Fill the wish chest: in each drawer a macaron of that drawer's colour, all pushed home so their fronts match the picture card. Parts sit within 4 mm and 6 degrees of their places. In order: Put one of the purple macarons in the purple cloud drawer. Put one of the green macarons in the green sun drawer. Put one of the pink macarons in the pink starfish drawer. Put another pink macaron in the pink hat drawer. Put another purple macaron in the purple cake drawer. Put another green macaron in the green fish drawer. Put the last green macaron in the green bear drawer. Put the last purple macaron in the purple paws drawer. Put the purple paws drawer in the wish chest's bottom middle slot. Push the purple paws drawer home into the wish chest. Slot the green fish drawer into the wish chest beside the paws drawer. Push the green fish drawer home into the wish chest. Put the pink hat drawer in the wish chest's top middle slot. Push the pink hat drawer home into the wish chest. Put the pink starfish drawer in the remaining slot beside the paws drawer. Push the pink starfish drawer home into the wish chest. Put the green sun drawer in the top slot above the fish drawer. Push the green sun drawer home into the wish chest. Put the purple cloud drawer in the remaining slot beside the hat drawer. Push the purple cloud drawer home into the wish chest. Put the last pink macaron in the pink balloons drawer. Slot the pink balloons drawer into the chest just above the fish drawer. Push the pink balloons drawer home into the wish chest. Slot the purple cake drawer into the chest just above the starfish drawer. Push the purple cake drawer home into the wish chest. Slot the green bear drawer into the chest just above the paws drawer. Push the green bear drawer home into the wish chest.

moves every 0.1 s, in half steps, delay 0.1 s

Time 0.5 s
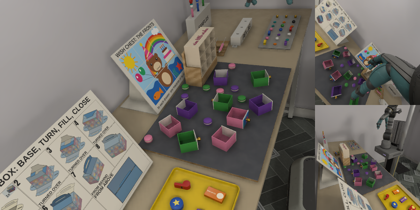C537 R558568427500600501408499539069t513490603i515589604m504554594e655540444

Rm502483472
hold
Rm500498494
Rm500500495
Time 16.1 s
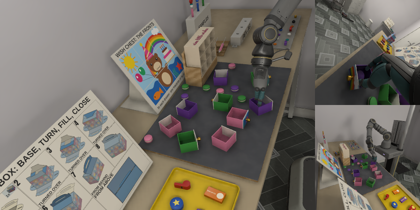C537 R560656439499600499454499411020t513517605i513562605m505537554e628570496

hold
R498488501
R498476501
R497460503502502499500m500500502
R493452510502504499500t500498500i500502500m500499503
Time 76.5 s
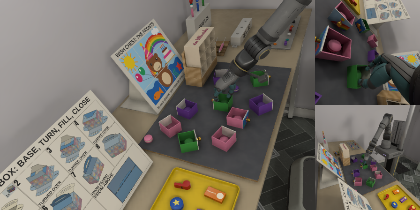C537 R529655450493596527403499476019t512518604i512562606m505537554e610552439

Rm500500505
Rm500500505
Rm500500504
Rm500500502
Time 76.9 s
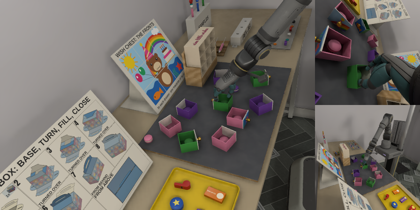C537 R529655450493596527403499476019t512517604i512562606m505537560e610552439

Rm500500502
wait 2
R501488502
R501474502
R507456509
R513448517498496501500t500497500i500502500
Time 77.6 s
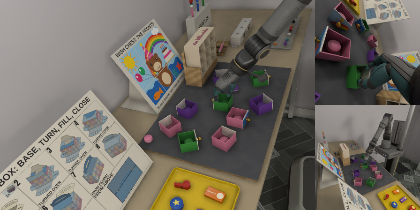C537 R529654450493596527403499477019t512517604i512562606m505537562e611552439

R526456532496494499500
R536470548493490498500
R545484558493488496500
R551492564491486496500t500498500i500502500
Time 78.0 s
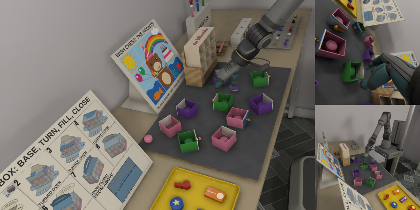C537 R533647453493597525403499474023t512515604i512564606m505537562e617548448

R556494567491484496500e563506619
R556496567489484499500i500501500
R548504561491486498500t500498500i500501500
R537518552492488500500t501498500
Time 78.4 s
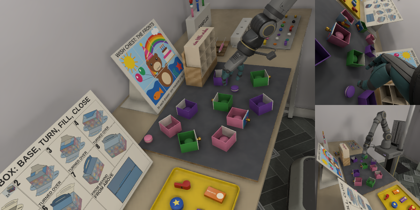C537 R541647463493598521406500467025t512514604i512565606m505537562e626548466

R524528539t501499500
R511534524
R504528513
hold
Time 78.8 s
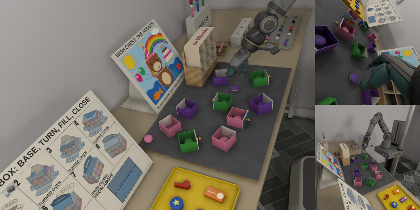C537 R546650469492598517408499462027t513512604i512566606m505537562e630552477

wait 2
R500500500
hold
R500500500
R498510501499500498500
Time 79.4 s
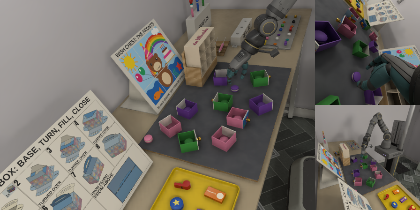C537 R546652470492598517408499462027t513512604i512566606m505537562e629553478

R497522503
R495538504
R495548505
R495546505
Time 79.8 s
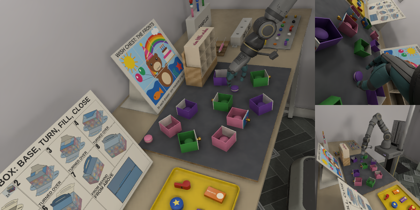C537 R545657470493598516408500462027t513512604i512566606m505537562e626554479

R495540504500502500500
R497526503
hold
R498504501500500500500
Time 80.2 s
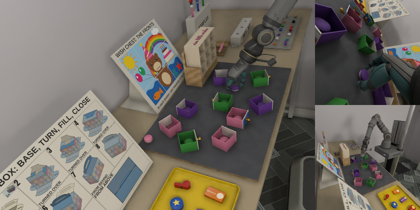C537 R544662471493598516407500463027t513512604i512566606m505537562e622556479

hold
R500500500
Rt500503500i500497500
Rt500505500i500494500
Rt500505500
Rt500504500i501494500
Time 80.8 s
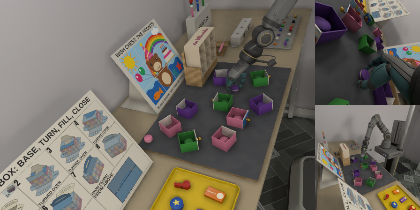C537 R544662471493598516407500462022t513515604i512562606m505537562e622557479

Rt500504500i500494500
Rt500504500i500494500
Rt500504500
Rt500503500i501495499
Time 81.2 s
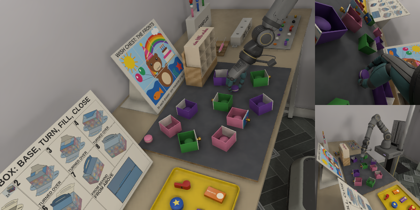C537 R544662471493598516407500462016t513518605i512558606m505537562e622557479

Rt500506499i501492498m500500497
hold
Rt500509498i501491498
Rm500500497
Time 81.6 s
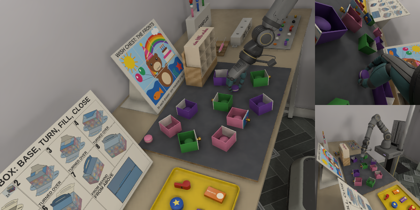C537 R544662471493598516407500462016t513518605i513556606m506537560e622557479

hold
Rm500500497
hold
Rm500500497
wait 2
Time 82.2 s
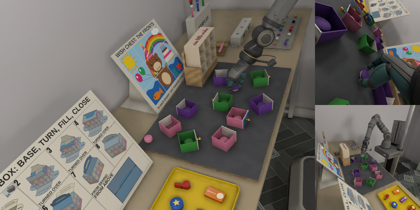C537 R544662471493598516407500462015t513519604i513556606m506537555e622557479

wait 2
R499488498
R501474496
R504452493
R506436492
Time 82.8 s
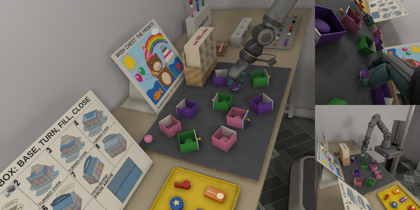C537 R544660470493598516407500463015t513519604i513556606m506537554e623556479

R501424498500498500500
R492422508498496501500
R477438536498490501500
R464460564498486499500
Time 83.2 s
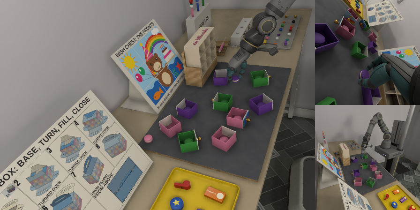C537 R544649470493598516408500461015t513519604i513556606m506537554e629552478

R452478588500482500500
R449492600500480500500
R458506587500482500500
R469520567500486500500
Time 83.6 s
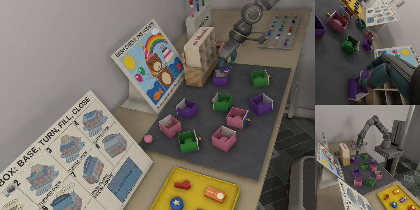C537 R537645482492598515412500453015t513519604i513556606m506537554e632560489

R482530540
R491532519
R498524507
hold
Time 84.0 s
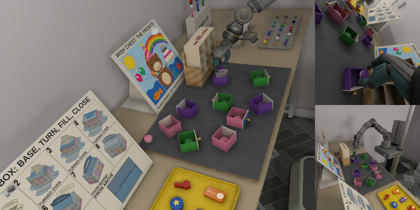C537 R534650489491599515414500449015t513519604i513556606m506537554e630569496

R500504500
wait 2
R500502500
R501506502
R501512502
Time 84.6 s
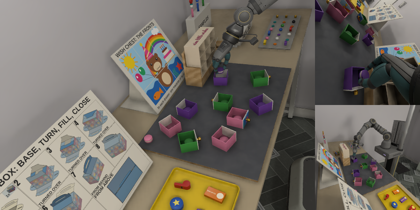C537 R534651489491598515414500449015t513519604i513556606m506537554e630570496

R501514502
R499516502
R499516502
R499516502501500502500
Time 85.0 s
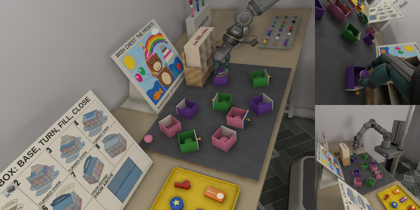C537 R534653489491598515414500449015t513519604i513556606m506537554e629571497

R501514502
R501512502
R501508502
Rt501505499i501495499
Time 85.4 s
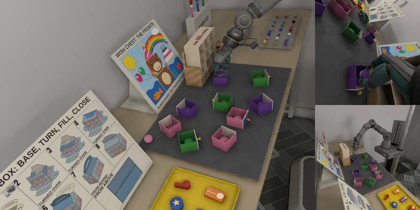C537 R534655489490598515414499449015t513519604i513556606m506537554e629572497

Rt500501500i500499500
Rt500499500i500501500
Rt500498500i500502500
Rt500498500i500502500
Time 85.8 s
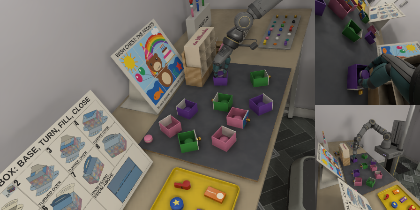C537 R534656489490598515414499449017t513518605i513557606m506537554e628572497

Rt500497500i500502500
Ri500503500m500500501
Rt500500499i500503500m500500504
Rt500502500m500500505
